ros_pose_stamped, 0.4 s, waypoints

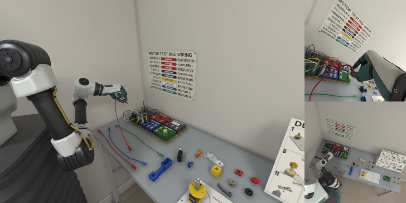R 302 -416 271, 16 -47 -87, 26 -83 49, 0, tips 15 35 125, 16 56 126, 7 44 67, -10 42 60, -22 41 54. Base. Camera -463 -476 580, 91 -11 -41, -15 -99 -7
pose: {position: {x: 0.3023, y: -0.4165, z: 0.2714}, orientation: {x: 0.956, y: 0.149, z: 0.043, w: 0.251}}
gripper: {position: 0.0001}
thumb: {thumb_x: 0.0152, thumb_y: 0.0348, thumb_z: 0.1249}
index: {index_x: 0.0159, index_y: 0.0559, index_z: 0.1263}
middle: {middle_x: 0.0067, middle_y: 0.0438, middle_z: 0.0670}
ring: {ring_x: -0.0096, ring_y: 0.0416, ring_z: 0.0597}
little: {little_x: -0.0216, little_y: 0.0407, little_z: 0.0542}
base: {forward: 0.0000, left: 0.0000, turn_left: 0.000}

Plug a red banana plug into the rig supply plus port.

pose: {position: {x: 0.3869, y: -0.4598, z: 0.2287}, orientation: {x: 0.960, y: 0.151, z: 0.131, w: 0.195}}
gripper: {position: 0.0000}
thumb: {thumb_x: 0.0162, thumb_y: 0.0433, thumb_z: 0.1224}
index: {index_x: 0.0181, index_y: 0.0465, index_z: 0.1228}
middle: {middle_x: 0.0067, middle_y: 0.0443, middle_z: 0.0655}
ring: {ring_x: -0.0097, ring_y: 0.0415, ring_z: 0.0596}
little: {little_x: -0.0216, little_y: 0.0407, little_z: 0.0532}
base: {forward: -0.0001, left: 0.0001, turn_left: 0.000}
